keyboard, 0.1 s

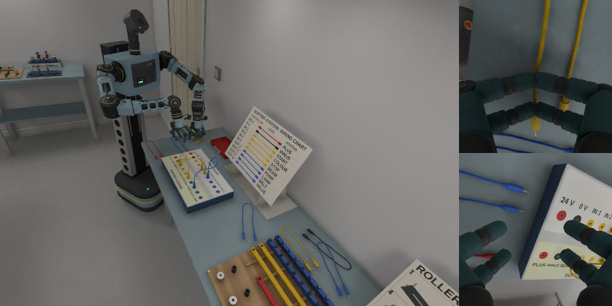R -197 752 1151, 23 96 -18, 74 -29 -61, 57, tips 19 -37 119, 19 36 119, -19 36 119, -19 -36 119. L -138 851 1354, 0 100 0, 77 0 -63, 0, tips 19 5 109, 19 -7 109, -19 -7 107, -19 6 107. Base. Camera 862, 5 58 81, 100 -9 0

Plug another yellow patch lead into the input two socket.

-
